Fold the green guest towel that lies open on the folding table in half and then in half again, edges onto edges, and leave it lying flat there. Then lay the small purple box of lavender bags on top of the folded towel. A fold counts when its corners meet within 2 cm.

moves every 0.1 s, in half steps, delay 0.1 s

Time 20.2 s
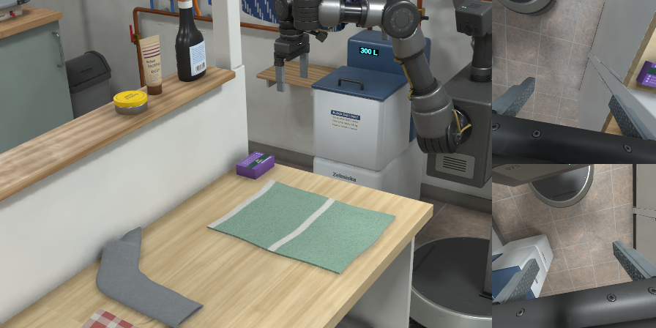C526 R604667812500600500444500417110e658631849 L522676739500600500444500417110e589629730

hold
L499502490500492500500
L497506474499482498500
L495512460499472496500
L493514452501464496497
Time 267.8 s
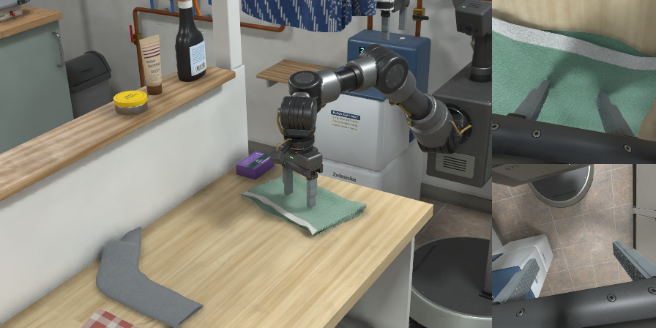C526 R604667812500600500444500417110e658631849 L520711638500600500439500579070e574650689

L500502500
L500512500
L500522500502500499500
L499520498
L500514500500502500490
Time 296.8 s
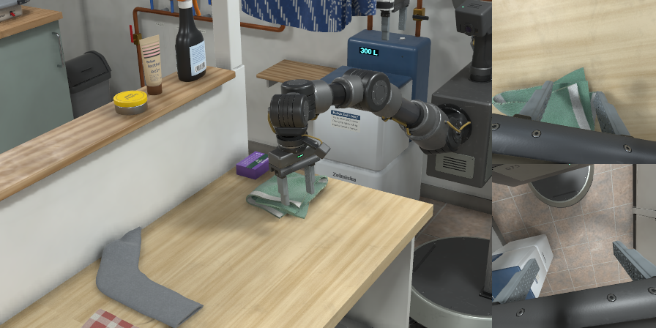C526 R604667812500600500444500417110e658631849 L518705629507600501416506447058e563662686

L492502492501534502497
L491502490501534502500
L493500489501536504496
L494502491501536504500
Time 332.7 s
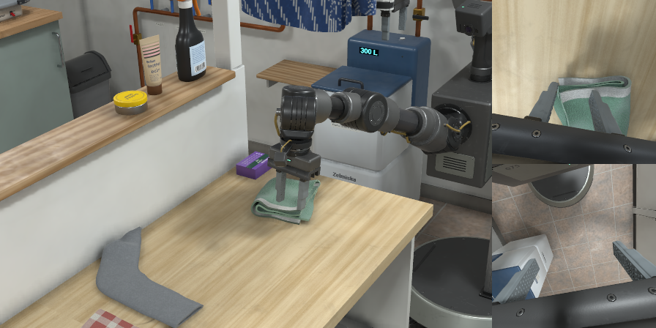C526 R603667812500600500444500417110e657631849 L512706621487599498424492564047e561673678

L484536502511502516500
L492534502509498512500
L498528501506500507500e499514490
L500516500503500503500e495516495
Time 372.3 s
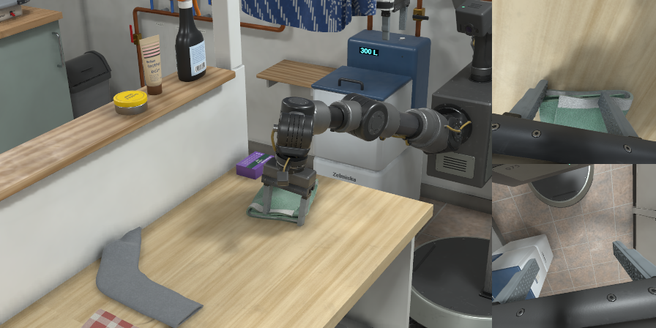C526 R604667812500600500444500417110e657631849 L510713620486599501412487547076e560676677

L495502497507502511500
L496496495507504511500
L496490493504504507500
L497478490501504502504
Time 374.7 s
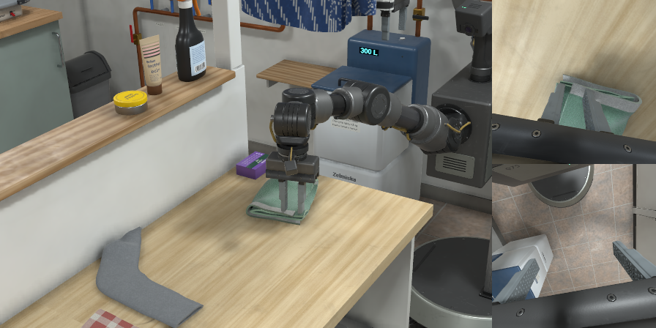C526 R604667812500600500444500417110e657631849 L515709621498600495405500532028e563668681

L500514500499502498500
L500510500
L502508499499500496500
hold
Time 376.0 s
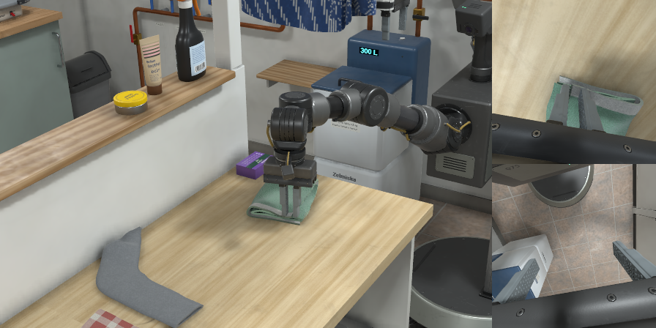C526 R604667812500600500444500417110e657631849 L514712621500600495405502532015e561670681

L495500504499500498500
L494500502499500498496
L494502502
L494504502
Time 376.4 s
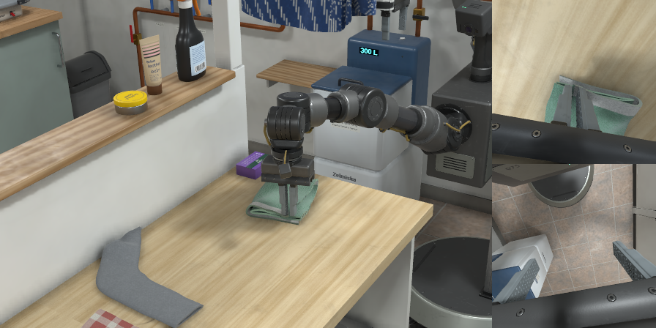C526 R604667812500600500444500417110e657631849 L513711622501600494405503532009e560671681

L494504502501500502500
L494504502502500506500
hold
L498502501
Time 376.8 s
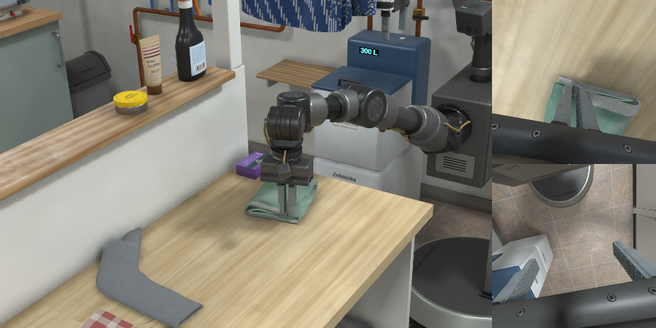C526 R604667812500600500444500417110e657631849 L512711622499600495405500532009e560670681

L498498501
L498492501
L500488500
L502486499
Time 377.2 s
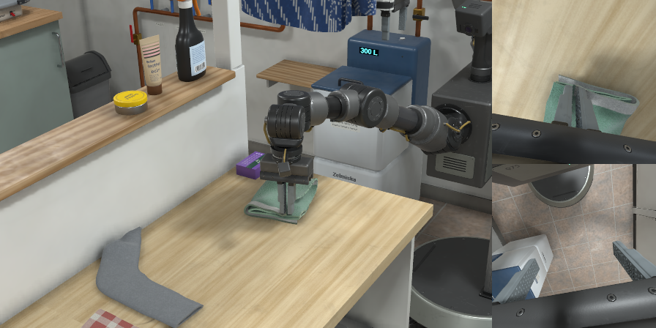C526 R604667812500600500444500417110e657631849 L512710622498600495405500532007e561670681

L502488499
L500494500500500500495
hold
hold
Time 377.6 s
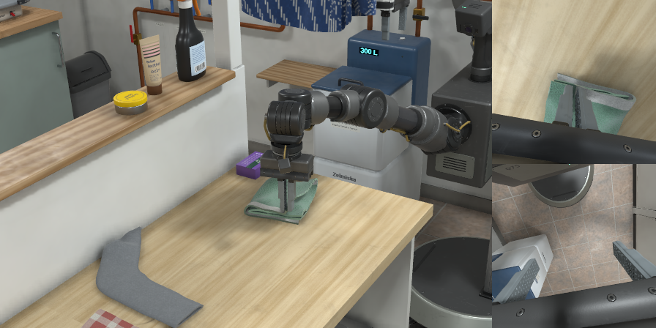C526 R604667812500600500444500417110e657631850 L512708622499600495405500532003e561671681

hold
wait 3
L504494499
L508488498501498502500
L510486497
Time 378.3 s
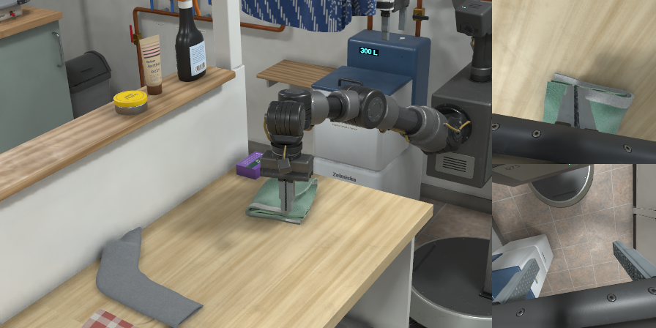C526 R603667812500600500444500417110e657631849 L512708622499600495405500532003e561670681

L510490497
L510496499
L510500499
L512504499
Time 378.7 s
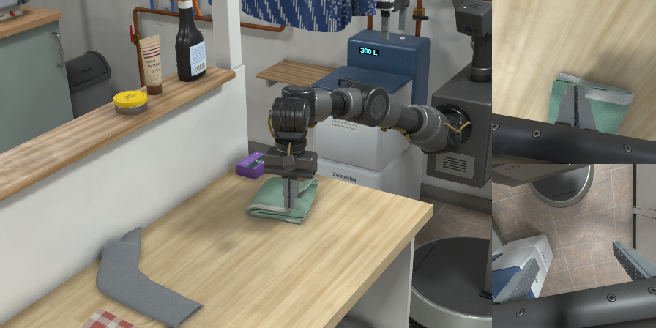C526 R604667812500600500444500417110e657631849 L514706621498600495405499532003e562668681

L512508497
L508510498
L504510501
hold
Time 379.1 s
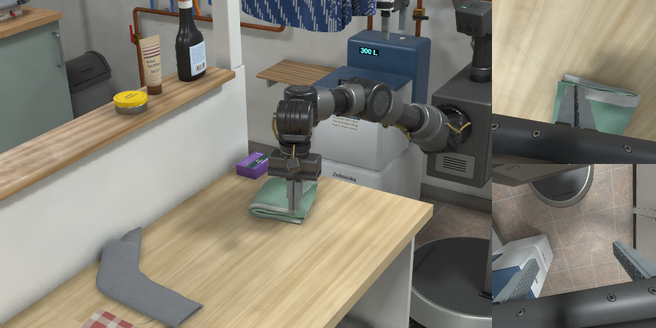C526 R604667812500600500444500417110e657631849 L516708621498600495405499532003e564666681

hold
L502500499
hold
hold
hold
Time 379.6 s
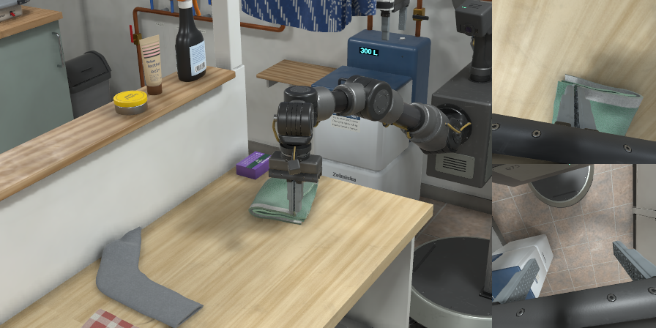C526 R604667812500600500444500417110e657631849 L517709621498600495405499532003e564666682

L504500499
L505500496
L507502496499502498500
L508504498
L506506498500500500500
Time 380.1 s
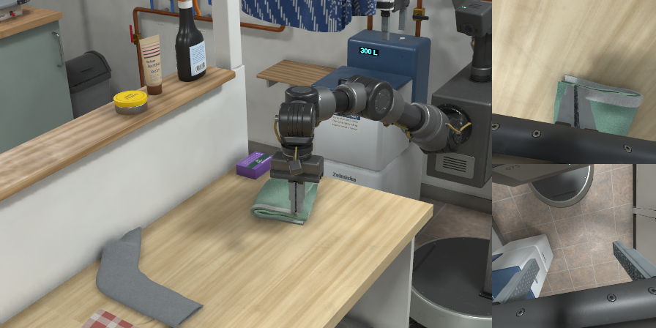C526 R604667812500600500444500417110e657631849 L518709621499600495405500532003e565665681

L504506499500500500510
L506504498498500492508
L508504498494500485517
L507502496492500479500
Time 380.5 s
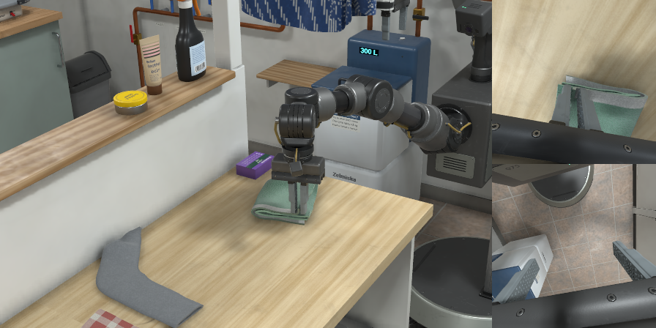C526 R604666812500600500444500417110e657631849 L519710620502600494405504532013e564665682

L510500497492500477518
L512500497493500483500
L512502497497500490510
L512500497499500496500
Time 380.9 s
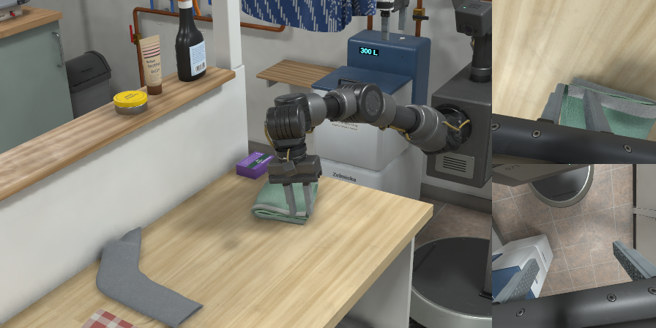C526 R603667812500600500444500417110e657631849 L521710620515598489407518532035e559670684

L509500495499500498504
L507500496500500500500
L506500498501500504500
L504492499503500510500
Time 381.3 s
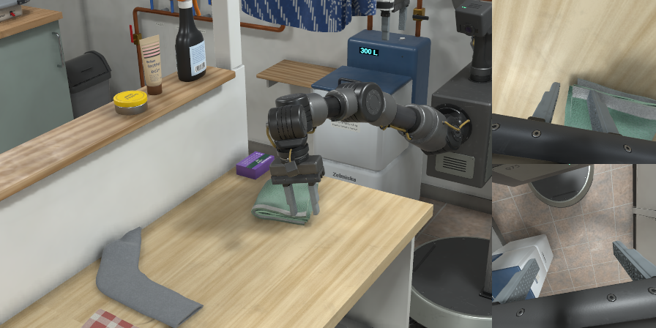C526 R603667812500600500444500417110e657631849 L522710619515598489407518532042e560669684

L502482499504500514511
L494476500505502517500
L485472500503504520513
L477474500502504516500
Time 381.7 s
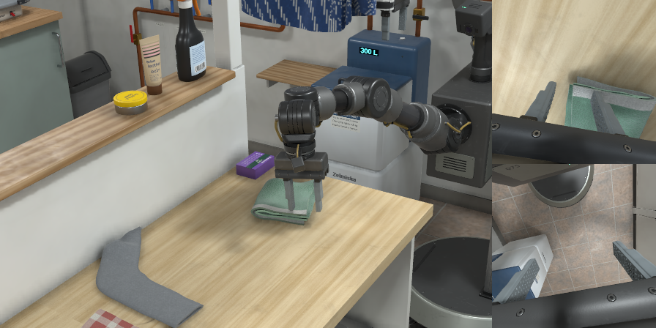C526 R604667812500600500444500417110e657631849 L522706619505600492406507533059e563665682

L475476501503502512500
L484488500
hold
hold
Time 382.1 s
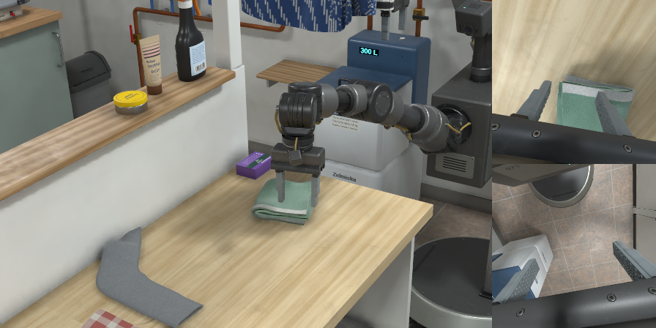C526 R603667811500600500444500417110e657631850 L518703619498600493406500534066e564667680

hold
L498490517501490502506
L496480532502478501514e491490521
L498470544504470499500e488488526
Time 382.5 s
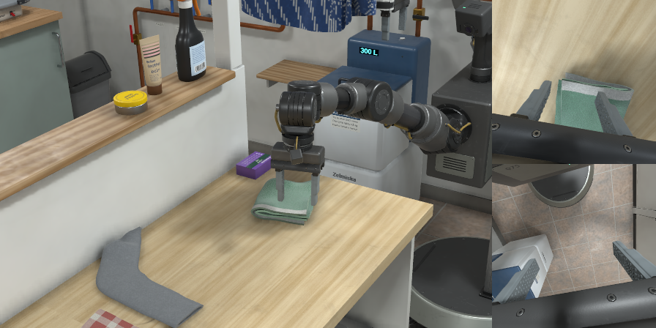C526 R604667811500600500444500417110e657631849 L517701622498600494404499527078e564665682

L499470548504466499509e487488528
L497472549504466499500e490482532
L495476551504466501505e490484532
L495486551504466501500e492484533
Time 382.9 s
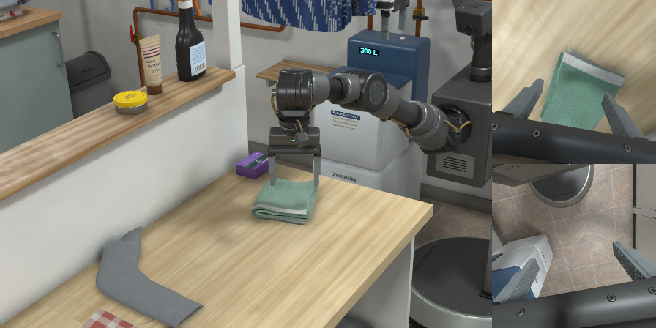C526 R604667812500600500444500417110e657631849 L517695632499600496400499503092e561662688

L496494553504464501506e493484535
L494496553504464499500e491484536
L494496553504466499506
L494498553504466501500
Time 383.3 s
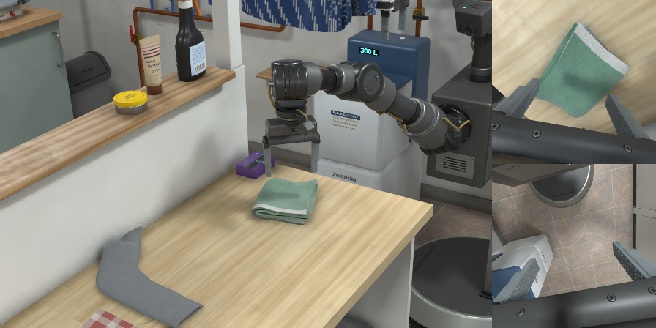C526 R604666812500600500444500417110e657631849 L515694643499600498403499478104e560659696

L494500553504466501505
L494500553506466500500
L494500553504464501500
L494502553504464501500e504480530
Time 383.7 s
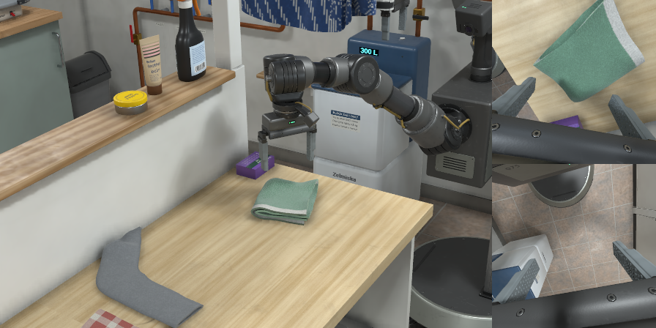C526 R604667812500600500444500417110e657631849 L514694652498600501410499457109e559657701

L494504555502466501500e512476528
L495506557502466501500e511478524
L494508555502466499500e512480520
L494510555502466499500e521474509
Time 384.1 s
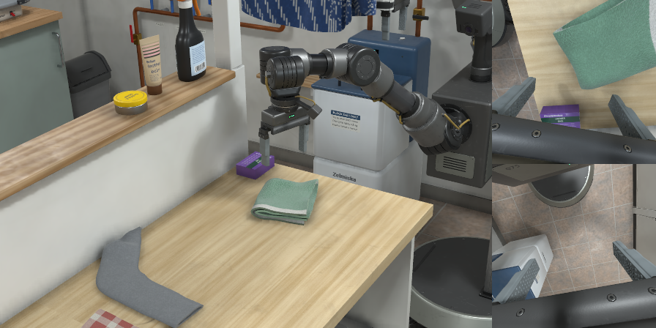C526 R604666812500600500444500417110e657631849 L512696665497600502426499433109e560652708

L494512555502466499500e540466493
L497508549502470501500e545466482
L496504540501476502500e539476483
L498502523500486500500e521486492
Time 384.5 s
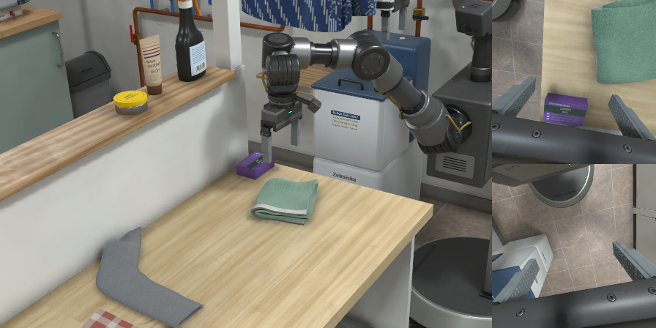C526 R604666812500600500444500417110e657631849 L511698675496600502442499418109e568646705

hold
hold
L500500500
hold
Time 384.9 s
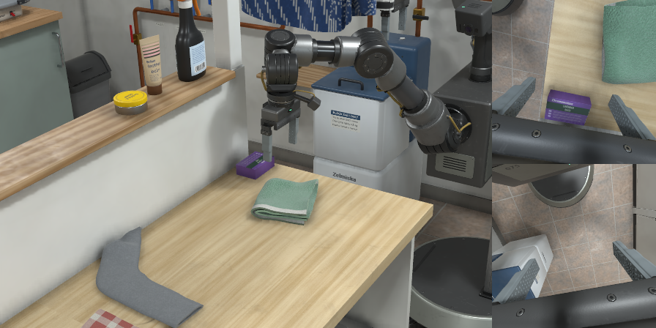C526 R604667812500600500444500417110e657631849 L511698676496600502444500417109e569645705

hold
Le520488497
Le530480496
Le531480498
Le527482499
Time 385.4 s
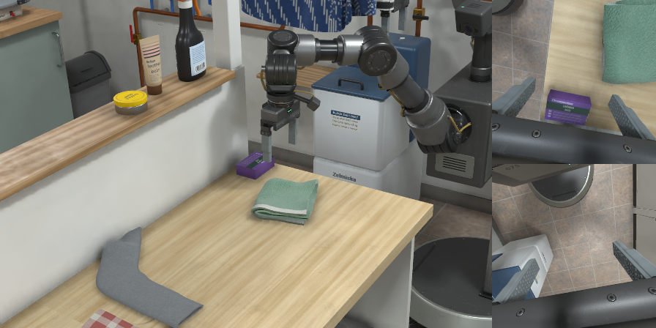C526 R604667812500600500444500417110e657631849 L511698676496600502444500417109e573642705

Le525484501
hold
Le515492500
hold
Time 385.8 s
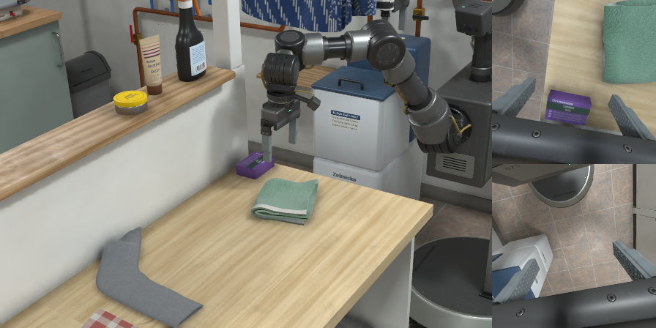C526 R604667812500600500444500417110e657631849 L510698676496600502444500417109e577640706

hold
hold
L488512509501500502500
L478522516
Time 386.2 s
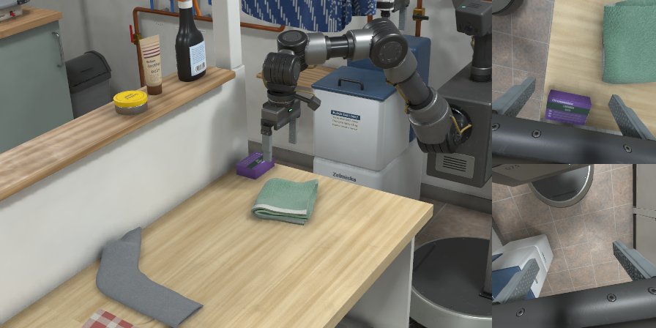C526 R604667812500600500444500417110e657631849 L510698676496600502444500417109e577639706

L470528521502500501500
L470530519503500503500
L470530521
L472530520
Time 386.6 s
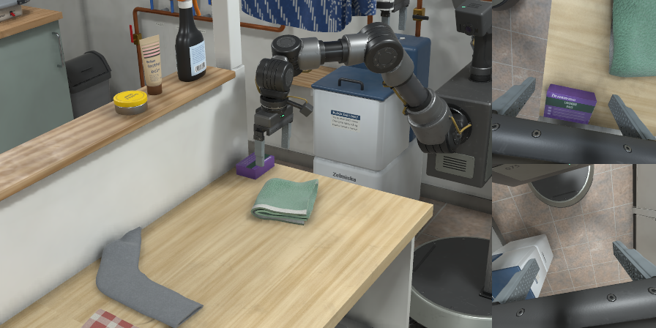C526 R603667812500600500444500417110e657631849 L505703680495600503444500417109e575642704

L472530520502502501500
L472530520
L474530518501500504500
L477526515
